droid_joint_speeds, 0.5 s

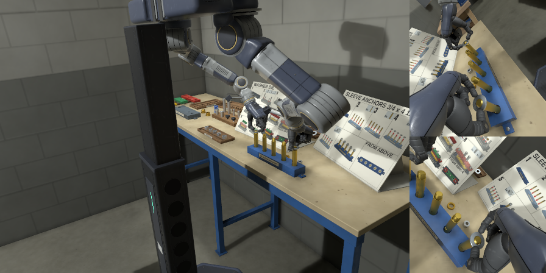R joints 70 52 -128 107 12 -45 55, 392 -128 106, -2 5 -100, 94 34 0, 16, tips 17 25 107, 17 67 107, 7 45 64, -10 42 57, -22 41 52. L joints 52 70 -124 89 107 -31 -65, 398 121 107, 2 -1 -100, -9 100 -1, 15, tips 18 -25 107, 18 -67 108, 6 -43 67, -10 -41 60, -21 -40 55. Torso joints 799. Base. Camera -407 -908 595, 43 83 -35, 87 -48 -8

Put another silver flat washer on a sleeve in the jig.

[0.00, -0.02, -0.01, -0.03, -0.02, 0.02, 0.00, 0.98, 0.000, 0.000, 0.000, 0.000, 0.000, 0.000, 0.000, 0.000, 0.000, 0.000, 0.000, 0.000, 0.000, 0.000, 0.000, 0.00, -0.03, 0.00, -0.03, -0.01, 0.00, -0.02, 0.88, 0.000, 0.000, 0.000, 0.000, 0.000, 0.000, 0.000, 0.000, 0.000, 0.000, 0.000, 0.000, 0.000, 0.000, 0.000, 0.000, 0.000, 0.000, 0.000]
